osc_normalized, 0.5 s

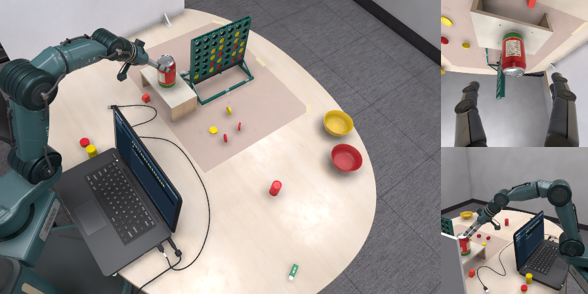R 593 -269 248, 60 -30 -74, 45 89 0, 106, tips 0 -63 122, 10 63 124, -10 63 123. Camera -212 -537 1079, 54 0 -84, 15 -98 9

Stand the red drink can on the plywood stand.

[-0.052, 0.022, 0.108, 0.000, 0.000, 0.000, -0.99, 0.000, 0.000, 0.000, 0.000, 0.000, 0.000, 0.000, 0.000, 0.000]
